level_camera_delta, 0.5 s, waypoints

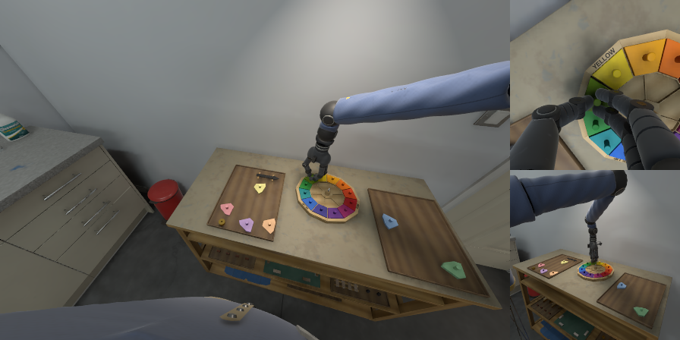R 298 651 616, -1 100 0, 70 1 -72, 0, tips 0 -13 176, 15 10 178, -15 6 177. Base. Camera 707, 0 70 71, 100 0 0

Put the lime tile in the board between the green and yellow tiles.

R500506501500499500501t500503499i500498499m500498499 B500501500
